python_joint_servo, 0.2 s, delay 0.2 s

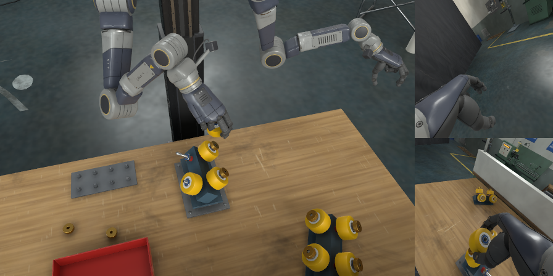R joints 14 37 -43 114 31 -100 28, 429 -9 217, -12 18 -98, 91 41 -3, 52, tips 16 13 124, 24 79 125, 6 80 125, -10 42 56, -22 42 51. L joints 92 23 -18 85 24 -58 -15, 266 698 80, 19 16 -97, -49 -84 -23, 62, tips 15 -8 124, 24 -85 125, 6 -85 125, -10 -40 67, -21 -39 59. Torso joints 665. Base. Camera 1009 -188 870, -63 16 -76, 26 97 0
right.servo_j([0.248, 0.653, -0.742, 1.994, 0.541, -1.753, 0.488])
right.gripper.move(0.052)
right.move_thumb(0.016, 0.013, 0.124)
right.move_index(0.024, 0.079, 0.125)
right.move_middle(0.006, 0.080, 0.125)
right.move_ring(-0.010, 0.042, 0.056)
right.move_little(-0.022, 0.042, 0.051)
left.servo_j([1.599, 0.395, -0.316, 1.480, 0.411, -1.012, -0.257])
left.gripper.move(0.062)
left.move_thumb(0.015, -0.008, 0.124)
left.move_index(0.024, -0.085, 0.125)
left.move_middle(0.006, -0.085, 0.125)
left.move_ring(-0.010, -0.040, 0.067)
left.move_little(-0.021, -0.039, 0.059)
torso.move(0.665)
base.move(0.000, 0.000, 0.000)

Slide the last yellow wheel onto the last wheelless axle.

right.servo_j([0.367, 0.590, -0.651, 2.066, 0.565, -1.841, 0.610])
right.gripper.move(0.037)
right.move_thumb(0.018, 0.042, 0.118)
right.move_index(0.023, 0.062, 0.122)
right.move_middle(0.006, 0.066, 0.122)
right.move_ring(-0.011, 0.042, 0.056)
right.move_little(-0.021, 0.041, 0.051)
left.servo_j([1.599, 0.395, -0.316, 1.478, 0.411, -1.011, -0.257])
left.move_thumb(0.015, -0.009, 0.124)
left.move_index(0.024, -0.084, 0.125)
left.move_ring(-0.010, -0.040, 0.066)
